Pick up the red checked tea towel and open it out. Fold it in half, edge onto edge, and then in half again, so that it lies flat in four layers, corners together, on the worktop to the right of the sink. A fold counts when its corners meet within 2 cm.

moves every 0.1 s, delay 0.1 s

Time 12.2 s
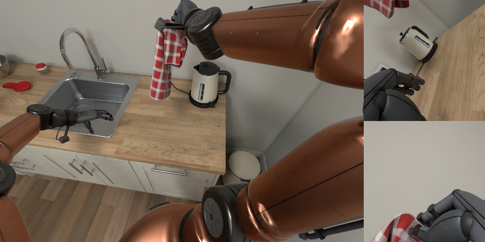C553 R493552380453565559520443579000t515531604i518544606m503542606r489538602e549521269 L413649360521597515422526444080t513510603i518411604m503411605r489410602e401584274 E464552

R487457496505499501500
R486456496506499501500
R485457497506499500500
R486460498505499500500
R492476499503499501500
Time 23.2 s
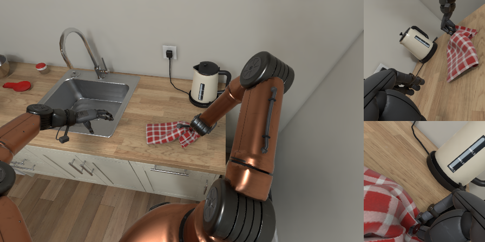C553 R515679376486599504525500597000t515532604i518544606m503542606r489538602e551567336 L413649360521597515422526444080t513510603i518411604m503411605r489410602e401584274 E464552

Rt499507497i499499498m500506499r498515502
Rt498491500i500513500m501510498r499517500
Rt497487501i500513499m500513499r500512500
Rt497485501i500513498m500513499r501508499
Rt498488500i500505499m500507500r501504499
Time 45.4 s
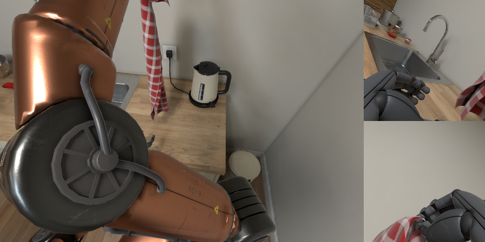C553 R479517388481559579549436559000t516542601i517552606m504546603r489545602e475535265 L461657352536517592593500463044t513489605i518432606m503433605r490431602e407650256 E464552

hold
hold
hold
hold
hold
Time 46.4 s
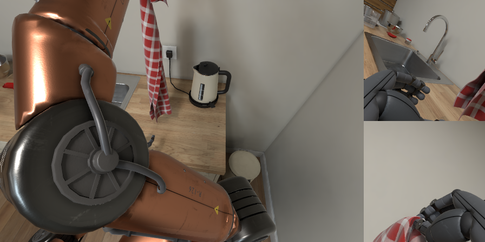C553 R479517388481559579549436559000t516542601i517552606m504546603r489545602e475535265 L461657352536518592593500463044t513489605i518432606m503433605r490431602e407650256 E464552

hold
hold
hold
hold
hold
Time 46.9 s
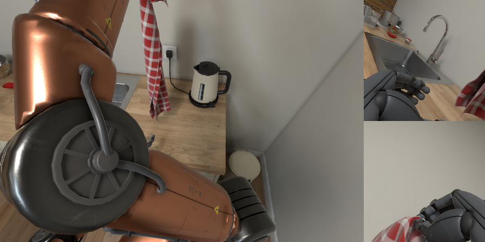C553 R479517388481559579549436559000t516542601i517552606m504546603r489545602e475535265 L461657352536518592593500463044t513489605i518432606m503433605r490431602e407650256 E464552

hold
hold
hold
hold
hold
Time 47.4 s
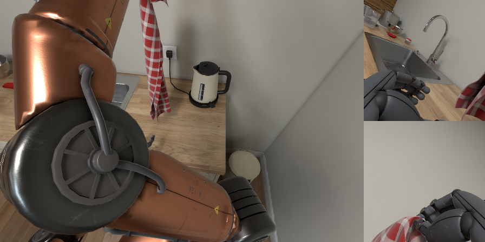C553 R479517388481559579549436559000t516542601i517552606m504546603r489545602e475535265 L461657352536518592593500463044t513489605i518432606m503433605r490431602e407650256 E464552

hold
hold
hold
hold
hold
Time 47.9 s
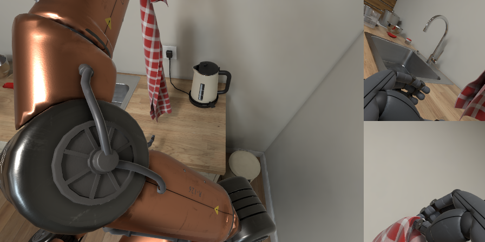C553 R479517388481559579549436559000t516542601i517552606m504546603r489545602e475535265 L461657352536518592593500463044t513489605i518432606m503433605r490431602e407650256 E464552

hold
hold
hold
hold
L498499512t500498500i500503500m500502500r500502500e498487513
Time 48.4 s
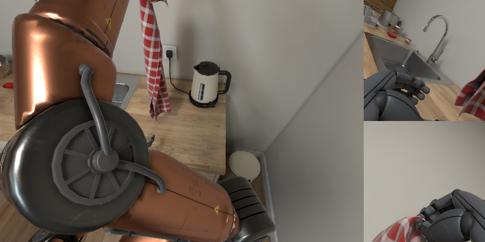C553 R479517388481559579549436559000t516542601i517552606m504546603r489545602e475535265 L461657352536518592593500463044t513489605i518432606m503433605r490431602e407650256 E464552

L495498525t500495500i500505500m500505500r500505500e497474526
L495498529i500505500r500505500e499469529
L496498528t500495500i500506500m500505500r500505500e502469528
L497497528t500496500i500505500m500505500r500505500e505470527
L497497527t500496500r500504500e507472524
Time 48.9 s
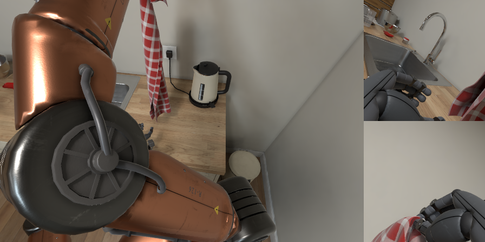C553 R479517388481559579549436559000t516542601i517552606m504546603r489545602e476535265 L459657364536517592593500463034t513484605i518438606m504438605r490437602e407637268 E464552

L498498517t501491498i500506498e505483514
Lt500498500i500501500e502494505
Li500499500
hold
hold
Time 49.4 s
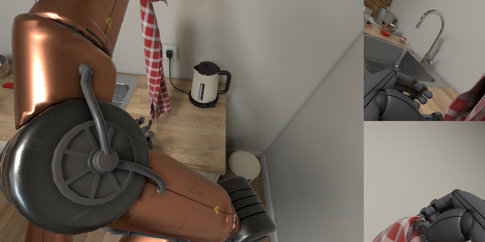C553 R479517388481559579549436559000t516542601i517552606m504546603r489545602e475535265 L458656372536517592593500463023t513478604i518443605m504442605r490441602e409629275 E464552

hold
hold
hold
hold
hold
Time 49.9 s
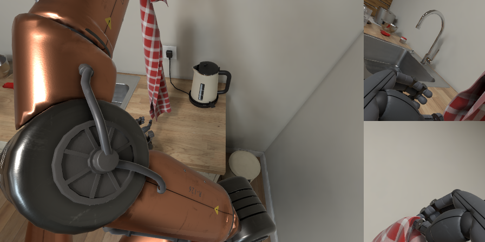C553 R479517388481559579549436559000t516542601i517552606m504546603r489545602e476535265 L458656372536518592593500463026t513480605i518441605m504442605r490441602e409629275 E464552

hold
hold
hold
hold
L502501507e505494507
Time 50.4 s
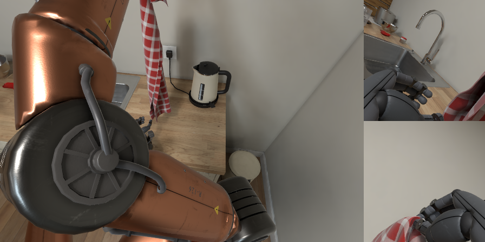C553 R479517388481559579549436559000t516542601i517552606m504546603r489545602e475535265 L458656372536518592593500463026t513480605i518441605m504442605r490441602e409629275 E464552

L505503513e511488514
L506503515e512490513
L506503514e513493512
L506503513e514492513
L505503512e512493510
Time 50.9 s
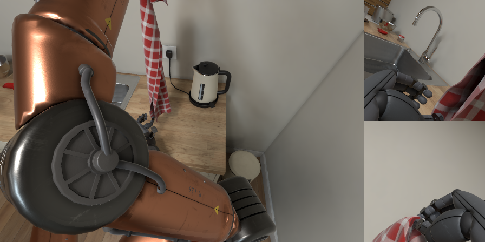C553 R479517388481559579549436559000t516542601i517552606m504546603r489545602e475535265 L461658379536517592593500463026t513480605i518441605m504442605r490441602e414625280 E464552

L503502508
hold
hold
hold
hold
hold
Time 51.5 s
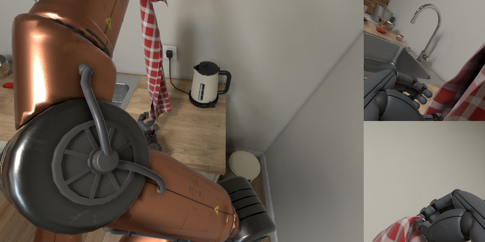C553 R479517388481559579549436559000t516542601i517552606m504546603r489545602e476535265 L462659382536518592593500463026t513480605i518441605m504442605r490441602e418624283 E464552

hold
hold
hold
L502499499t500496500i500503500m500503500r500504500
L503498499t500495500i500504500m500505500r500505500
L504499499t500495500i500504500r500505500
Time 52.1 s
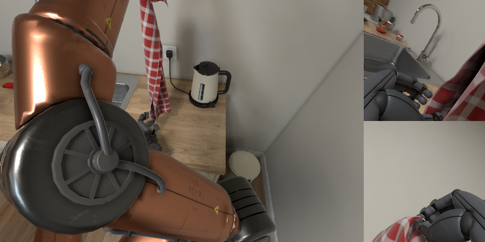C553 R479517388481559579549436559000t516542601i517552606m504546603r489545602e475535265 L462658381536518592593500463023t513478605i518443605m504443605r490442602e418624283 E464552

L503500499t500495500i500504500m500505500r500505500
Lt500495500i500505500m500505500r500505500
Lt500495500m500505500r500505500
Lt500495500i500505500m500505500r500506500
Lt500495500i500505500m500505500r500506500
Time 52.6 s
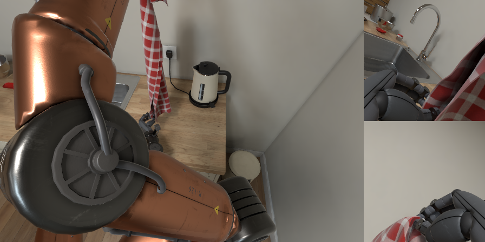C553 R479517388481559579549436559000t516542601i517552606m504546603r489545602e475535265 L463658381536518592593500463008t513471605i518449605m504451605r490450602e418624283 E464552

Lt500495500i500505500m500505500r500506500
Lt499495500i500505500m500505500r500506500
Lt499495500i500505500m500505500r500506500
Lt500494499i500506499m500505500r500505500
Lt500493499i500507498m500506499
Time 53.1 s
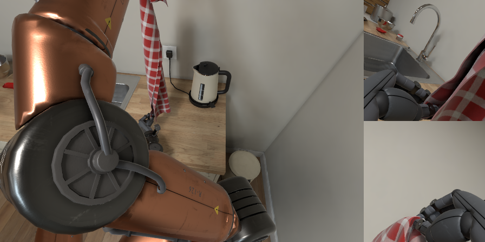C553 R479517388481559579549436559000t516542601i517552606m504546603r489545602e475535265 L463658381536518592593500463000t513467606i518455606m503457606r489459603e418624283 E464552

Lt501487495i499508497m500504497
Lt503471487i498516493m501508495
Lt506456475i497525487m502513492
Lt507455472i497527485m502515492
Lm501514492
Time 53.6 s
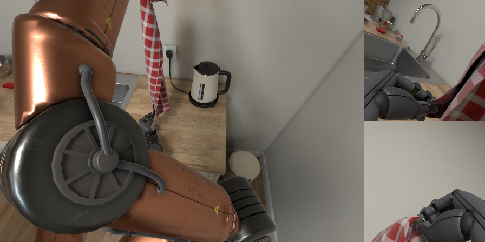C553 R479517388481559579549436559000t516542601i517552606m504546603r489545602e475535265 L463658381536518592593500463000t513464605i518455606m504459606r490462603e418624283 E464552

Lt506459473
hold
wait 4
R516513498498495500500 L487479500502503505500
R532528496496490500500 L474458501504507511500
R539533494495489501500 L470452499504508514500
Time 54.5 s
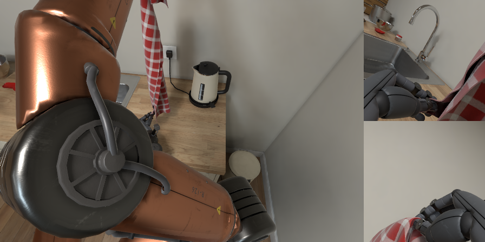C553 R482519388479560578547437561000t516542601i517552606m504546603r489545602e480532263 L461655381537517591592503462000t514462605i518455606m504463604r490462603e416621282 E464552

R539533494494489501500 L470454498504508514500
R538533495494488500500 L469455499505509514500m501509494
R536532496494489500500 L470456500505509514500
R530529498495491501500 L474461501504507512500e482473484
R525525498496492501500 L478466502503506510500
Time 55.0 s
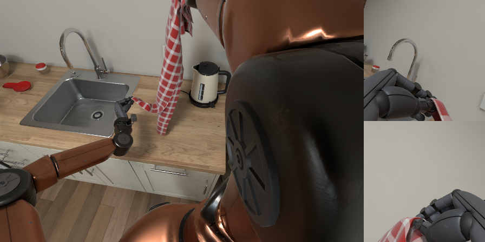C553 R502538385463567565533444576000t516542601i517552606m504546603r489545602e521518260 L444630381547521586581530449000t514461605i518455606m504464604r490462603e400599274 E464552

R521522498496492500500 L481467502503506509500
R520522498496493501500 L485466501504506509500
R520521496496494502500 L488464501504506510500
R520522496496495502500 L491462501503506510500
R520524497496496502500 L494460500503506510500
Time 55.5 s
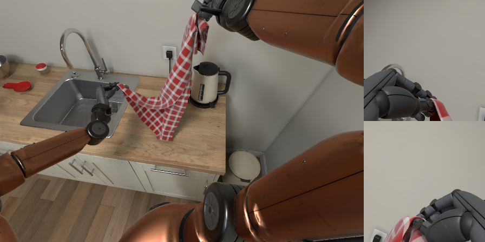C553 R513551383454570555523450583000t516542601i517552606m504545603r489545602e549521264 L436613382552524582568546444000t513461605i518455606m504464604r490462603e394587267 E464552

R521526498496496502500 L496460499504506510500
R523528498496495503500 L498456500504506511500
R526533497496495504500 L501450501504507512500
R527536496495495504500 L503446500505509513500
R525536495494495504500 L502445499505509514500
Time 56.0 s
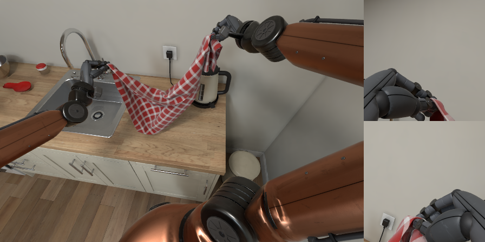C553 R525566381447571545517457589000t516542601i517552606m504545603r489545602e570531267 L433590382555530578550563440000t513461605i518455606m504464604r490462603e394574262 E464552

R522535495495496504500 L501446498505508513500
R519536495495496504500 L505445498504508513500
R513538495495496505500 L509447498504508513500
R505539497495497506500 L512453498504507511500
R497540499494498506500 L516457498504506510500
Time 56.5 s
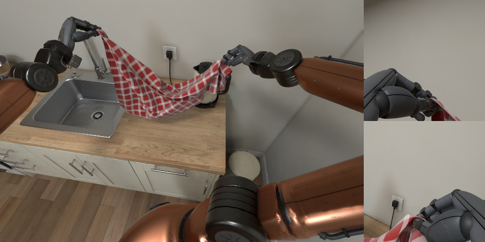C553 R537588378436570532512468594000t516542601i517553606m504545603r489545602e588547270 L437557381559539571519578441000t513460604i518455606m504463604r490462603e393576263 E464552

R491539501495499507500m500492497 L525456497504506510500
R488539499495500508500 L530455496504506510500
R487539497494500508500 L534454495504506509500
R486540497495500508500i500475488 L536455495503505509500
R485541498495500508500r500499500 L535457495503505509500
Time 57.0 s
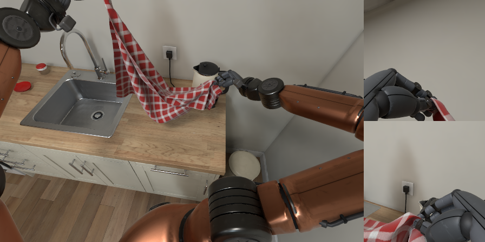C553 R531611377426563524514480597000t516542601i517553606m503545603r489545602e597562279 L450533379559545567497584446000t513459604i519455606m503463604r490462603e403573273 E464552

R485541498494500508500 L534458495504506509500
R484539499495500508500 L532460496503505509500
R488528500496500506500 L523470496502503507500
R495511500 L510487498
hold
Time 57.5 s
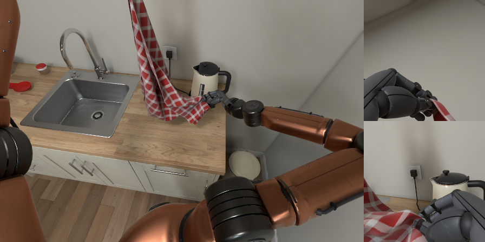C553 R523631377417553518516491598000t516542601i517553606m503544603r489544602e602583288 L467513377557551564479585451000t513459604i519455606m503463604r490462603e423559278 E464552

R499499499 L497499499
hold
hold
L502500500500501500500
R502499500 L501500499
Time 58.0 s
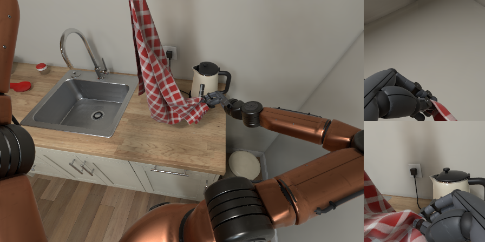C553 R523632377417553518516491598000t516542601i517553606m503544603r489544602e602583288 L467512377557551564479585451000t513459604i519455606m503463604r490462603e424558279 E464552

hold
L500499499
hold
hold
hold
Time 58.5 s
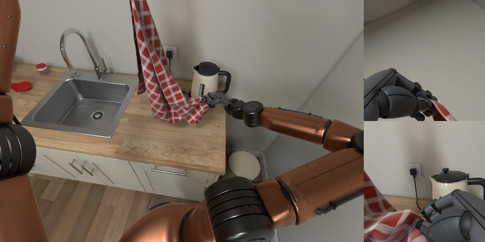C553 R523632377417553518516491598000t516542601i517553606m503544603r489544602e602583288 L468512377558551564478585451000t513459604i519455606m503463604r490462603e424558279 E464552

hold
R500499499
hold
hold
hold
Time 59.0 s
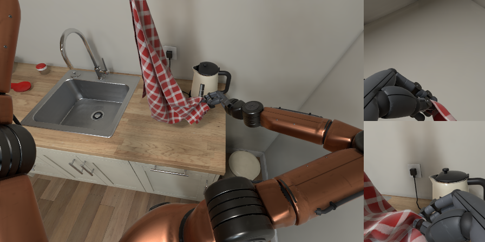C553 R523631377417553518516491598000t516542601i517553606m503544603r489544602e602582288 L468512377558551564478585451000t513459604i519455606m503463604r490462603e424558279 E464552

hold
hold
Rt501522486i499479491m500497498r500503501
Rt498500498i500495497m500509501r500510501
Rt496474504i498513500m500518502r500524501
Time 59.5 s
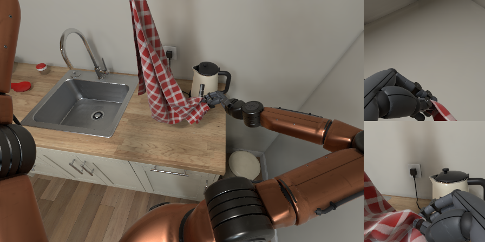C553 R523631377417553518516491598000t517542601i519553606m503544603r489544602e602582288 L468512377558551564478585451000t513459604i519455606m503463604r490462603e424558279 E464552

Rt495466504i497518500m500522502r501520500
Rt497466503i498519500m500519501
Rt499483500i499509499r500508499
hold
Rt501500500
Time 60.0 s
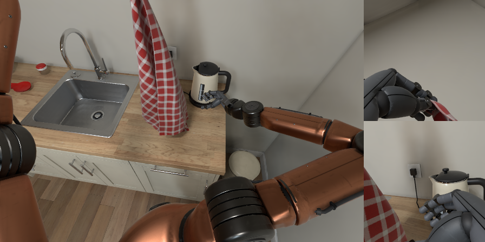C553 R523631377417553518516491598049t512508605i518571605m503569605r490568603e602582288 L468512377558551564478585451000t513459604i519455606m503463604r490462603e424558279 E464552

hold
Rt500501500
R501500500
R504500499
R506500498
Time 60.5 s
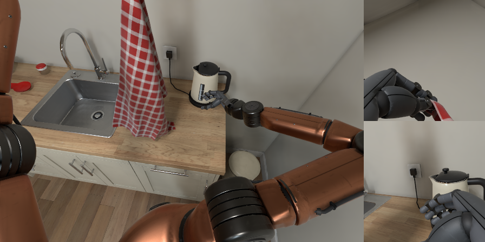C553 R523631377417553518516491598050t513508605i517571605m503571605r489571602e602583288 L468512377558551564478585451000t513459604i519455606m503463604r490462603e424558279 E464552

R506499498
R506499499
R505500500
R503500500
hold
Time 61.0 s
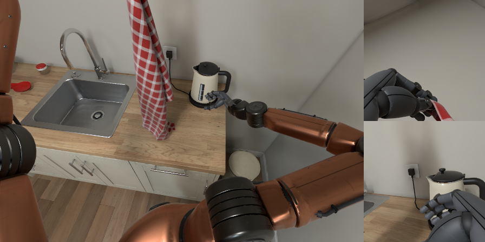C553 R526631376417553518516491598050t513508604i517571605m503571605r489571602e603583285 L468512377558551564478585451000t513459604i519455606m503463604r490462603e424558279 E464552

hold
hold
hold
hold
R498500499
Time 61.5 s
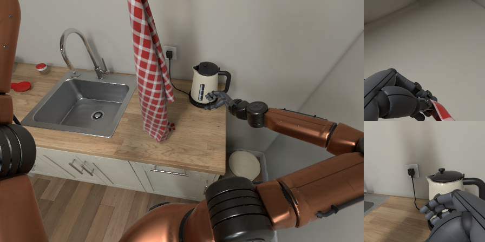C553 R527631376417553518516491598050t513508604i517571605m503571605r489571602e603583285 L468512377558551564478585451000t513459604i519455606m503463604r490462603e424558279 E464552

hold
hold
hold
hold
hold
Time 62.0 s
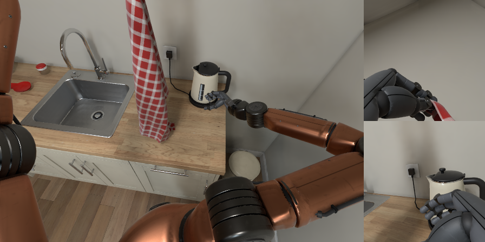C553 R526632376417553518516491598050t513508604i517571605m503571605r489571602e603583285 L468512377558551564478585451000t513459604i519455606m503463604r490462603e424558279 E464552

hold
hold
hold
hold
hold
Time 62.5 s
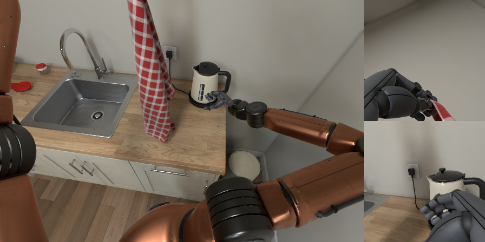C553 R526632376417553518516491598050t513508604i517571605m503571605r489571602e603583285 L468512377558551564478585451000t513459604i519455606m503463604r490462603e424558279 E464552

hold
hold
hold
hold
hold
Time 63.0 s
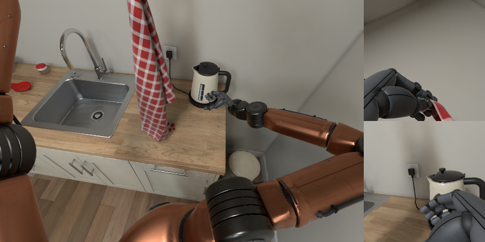C553 R526632376417553518516491598050t513508604i517571605m503571605r489571602e603583285 L468512377558551564478585451000t513459604i519455606m503463604r490462603e424558279 E464552

hold
hold
hold
hold
hold
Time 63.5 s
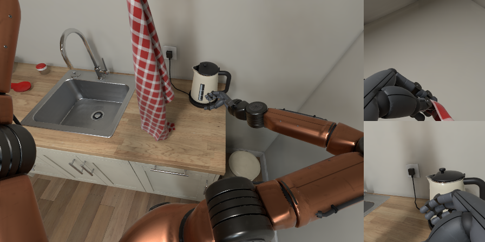C553 R526632376417553518516491598050t513508604i517571605m503571605r489571602e603583285 L468512377558551564478585451000t513459604i519455606m503463604r490462603e424558279 E464552

hold
hold
hold
hold
hold
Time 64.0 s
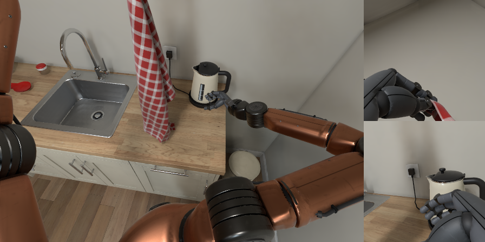C553 R526632376417553518516491598050t513508604i517571605m503571605r489571602e603583285 L468512377558551564478585451000t513459604i519455606m503463604r490462603e424558279 E464552

hold
hold
hold
hold
hold
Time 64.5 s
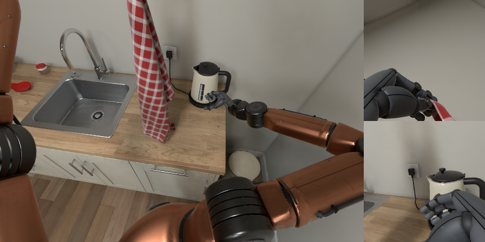C553 R526632376417553518516491598050t513508604i517571605m503571605r489571602e603583285 L468512377558551564478585451000t513459604i519455606m503463604r490462603e424558279 E464552

hold
hold
hold
hold
hold
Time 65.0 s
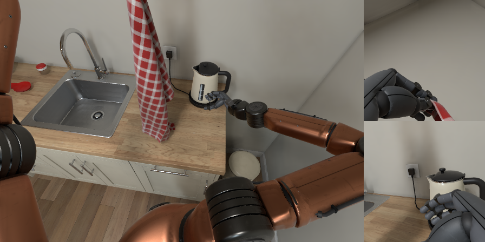C553 R526632376417553518516491598050t513508604i517571605m503571605r489571602e603583285 L468512377558551564478585451000t513459604i519455606m503463604r490462603e424558279 E464552

hold
hold
hold
hold
hold
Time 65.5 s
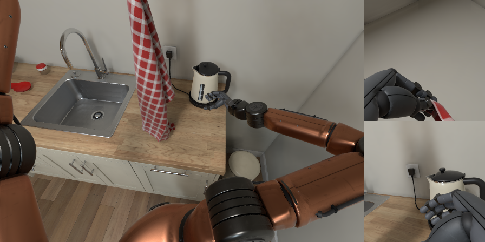C553 R526632376417553518516491598050t513508604i517571605m503571605r489571602e603583285 L468512377558551564478585451000t513459604i519455606m503463604r490462603e424558279 E464552

hold
hold
hold
hold
hold
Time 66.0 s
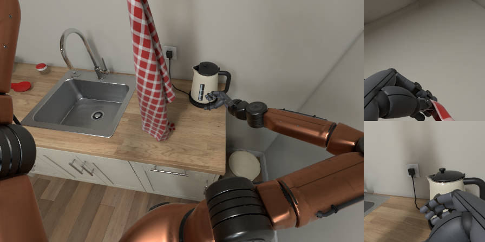C553 R526632376417553518516491598050t513508604i517571605m503571605r489571602e603583285 L468512377558551564478585451000t513459604i519455606m503463604r490462603e424558279 E464552

hold
hold
hold
hold
hold
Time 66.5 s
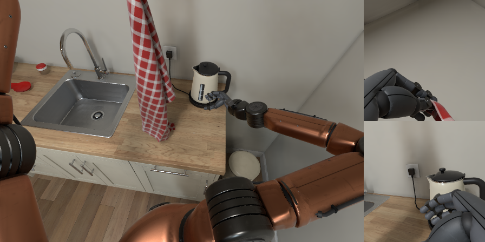C553 R526632376417553518516491598050t513508604i517571605m503571605r489571602e603583285 L468512377558551564478585451000t513459604i519455606m503463604r490462603e424558279 E464552

hold
hold
hold
hold
hold
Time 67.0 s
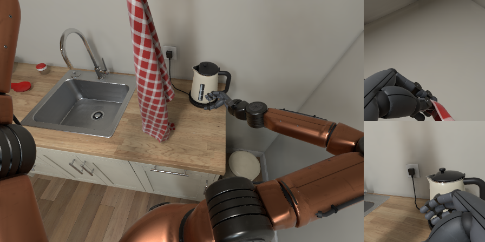C553 R526632376417553518516491598050t513508604i517571605m503571605r489571602e603583285 L468512377558551564478585451000t513459604i519455606m503463604r490462603e424558279 E464552

hold
hold
hold
hold
hold
R490511511499493502500
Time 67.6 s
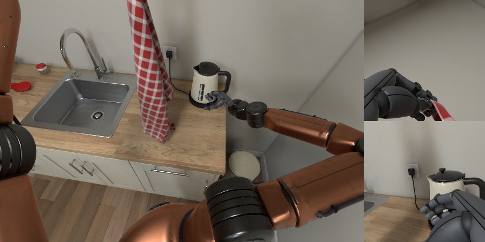C553 R526632376417553518516491598050t513508604i517571605m503571605r489571602e603583285 L468512377558551564478585451000t513459604i519455606m503463604r490462603e424558279 E464552

R481523521498487504500
R479528525497485504500
R480527525497484504500 L500500501
R480524524497484504500
R479523523497484504500
